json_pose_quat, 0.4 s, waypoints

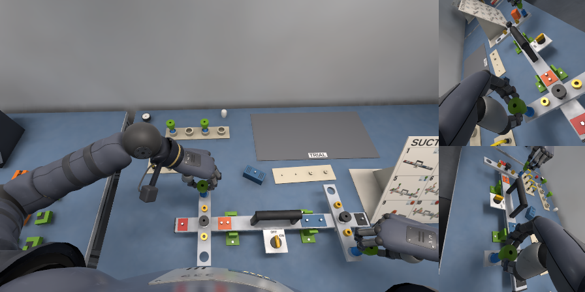R 220 -338 157, 0 0 -100, 38 92 0, 23, tips 15 28 124, 24 65 125, 7 67 125, -10 43 56, -22 42 51. L 335 76 157, 0 0 -100, -14 99 0, 23, tips 15 -27 124, 24 -66 126, 6 -65 125, -10 -43 56, -22 -42 51. Base. Head 6 57. Camera 120 7 689, 54 6 -84, 10 -99 0
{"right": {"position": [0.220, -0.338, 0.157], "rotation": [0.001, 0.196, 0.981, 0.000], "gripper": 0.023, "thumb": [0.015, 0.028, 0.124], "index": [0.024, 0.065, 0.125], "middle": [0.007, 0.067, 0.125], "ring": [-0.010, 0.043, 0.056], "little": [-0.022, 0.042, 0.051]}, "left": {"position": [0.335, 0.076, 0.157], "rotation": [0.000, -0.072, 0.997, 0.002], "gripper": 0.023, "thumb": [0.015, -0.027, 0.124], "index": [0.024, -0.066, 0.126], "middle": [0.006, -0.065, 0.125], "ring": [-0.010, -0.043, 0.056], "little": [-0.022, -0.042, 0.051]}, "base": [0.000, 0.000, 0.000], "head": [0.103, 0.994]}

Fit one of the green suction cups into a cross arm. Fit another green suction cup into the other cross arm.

{"right": {"position": [0.219, -0.335, 0.154], "rotation": [0.001, 0.197, 0.980, 0.000], "gripper": 0.008, "thumb": [0.015, 0.039, 0.121], "index": [0.023, 0.062, 0.124], "middle": [0.006, 0.060, 0.123], "ring": [-0.010, 0.042, 0.056], "little": [-0.021, 0.042, 0.051]}, "left": {"position": [0.340, 0.075, 0.153], "rotation": [0.000, -0.067, 0.998, -0.002], "gripper": 0.008, "thumb": [0.016, -0.039, 0.121], "index": [0.023, -0.056, 0.123], "middle": [0.006, -0.060, 0.124], "ring": [-0.011, -0.042, 0.056], "little": [-0.021, -0.041, 0.051]}, "head": [0.102, 0.993]}
